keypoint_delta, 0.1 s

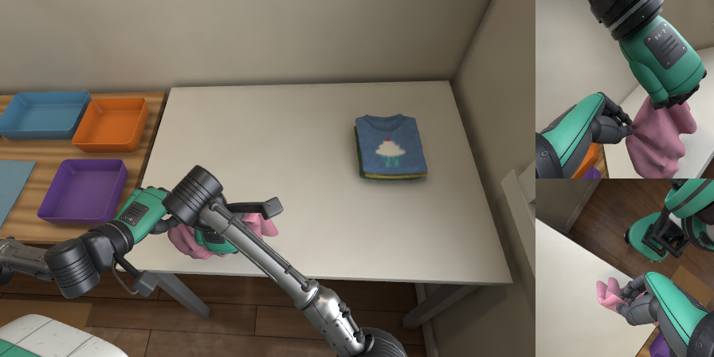R -108 585 295, 10 67 73, -9 74 -67, 1, tips 19 42 123, 23 58 126, 4 57 126, -13 51 121, -28 53 109. L -225 583 302, 16 92 35, -41 38 -83, 0, tips 16 -41 125, 21 -54 127, 2 -46 125, -12 -47 122, -28 -49 109. Base. Camera 1642, -8 84 54, 100 9 0

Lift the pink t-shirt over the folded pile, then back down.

R499499500500504496501497502t500524488i497482493m501491496r500500500l500500500 L499499500t504467484i498520492m502508496r500500500l500500500 B500500500
